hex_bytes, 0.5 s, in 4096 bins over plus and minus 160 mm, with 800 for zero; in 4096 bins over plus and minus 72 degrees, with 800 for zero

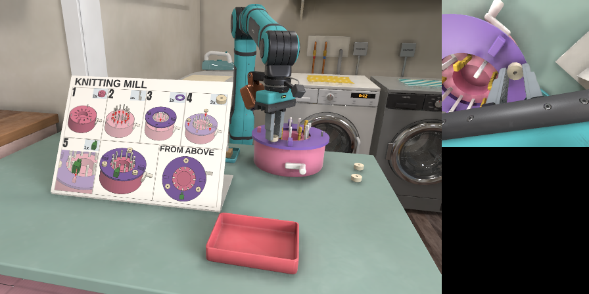R 145 284 856, 0 100 -1, -75 0 -66, 24. Camera 399, 0 35 94, 100 -1 0

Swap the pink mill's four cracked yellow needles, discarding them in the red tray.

7FD8037F48088041B7FFF
